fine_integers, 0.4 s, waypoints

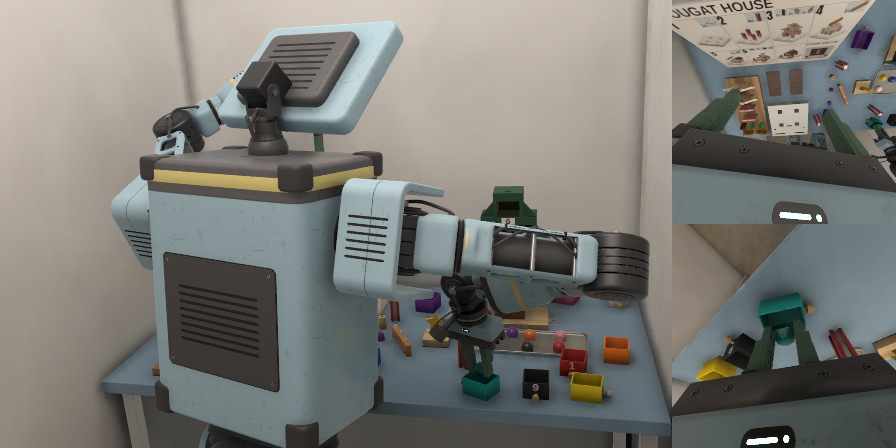R 277 -260 58, 21 -3 -98, 16 99 0, 26. L 480 297 414, 0 0 -100, 0 -100 0, 110. Base. Camera -937 -794 765, 78 55 -28, 55 -83 -8
27652,-25951,5760,2423,29205,-225,2616,48007,29657,41362,31409,21,4,11000,0,0,0

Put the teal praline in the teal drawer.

27528,-25992,3589,2320,28612,-344,2367,47990,29647,41364,31409,22,7,11000,19,-2,-1
